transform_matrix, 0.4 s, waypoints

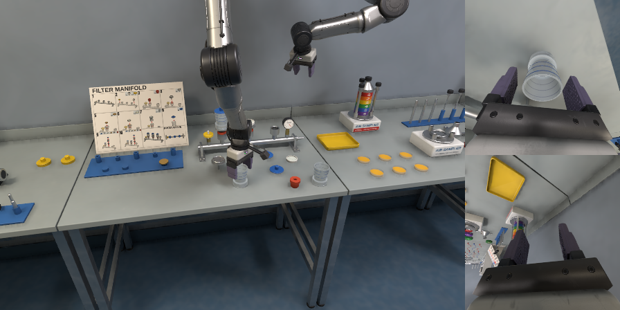R -10 -209 344, 9 -41 -91, 98 21 0, 53. L -49 219 66, 0 1 -100, -10 100 1, 80. Base. Camera -734 921 732, 61 -59 -52, -70 -71 -1
right matrix: -0.189 0.978 0.088 -0.010 0.887 0.209 -0.412 -0.209 -0.422 0.000 -0.907 0.344; gripper: 0.053
left matrix: -0.995 -0.096 0.000 -0.049 -0.096 0.995 0.006 0.219 0.000 0.006 -1.000 0.066; gripper: 0.080
base: 0.000 0.000 0.000

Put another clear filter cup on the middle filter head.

right matrix: -0.189 0.978 0.089 -0.010 0.887 0.209 -0.413 -0.209 -0.422 0.000 -0.907 0.344
left matrix: -0.995 -0.098 0.002 -0.049 -0.098 0.995 -0.001 0.219 -0.002 -0.001 -1.000 0.066; gripper: 0.037
